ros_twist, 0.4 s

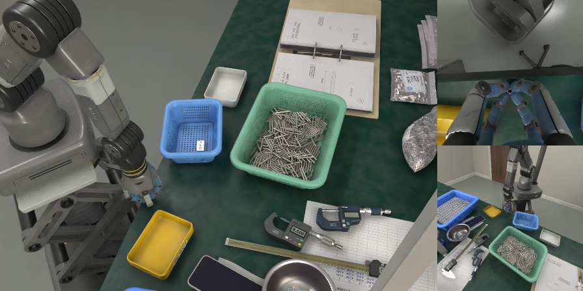R 183 -220 16, 1 0 -100, 100 -5 1, 7, tips 0 -11 122, 10 0 122, 0 10 122, -10 0 122. Camera 149 -791 863, 24 58 -78, 88 -47 -7

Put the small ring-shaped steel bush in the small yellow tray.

twist: {linear: {x: -0.004, y: -0.044, z: 0.078}, angular: {x: 0.00, y: 0.00, z: 0.00}}
gripper: {position: 0.000}
thumb: {thumb_x: 0.000, thumb_y: 0.000, thumb_z: 0.000}
index: {index_x: 0.000, index_y: 0.000, index_z: 0.000}
middle: {middle_x: 0.000, middle_y: 0.000, middle_z: 0.000}
ring: {ring_x: 0.000, ring_y: 0.000, ring_z: 0.000}
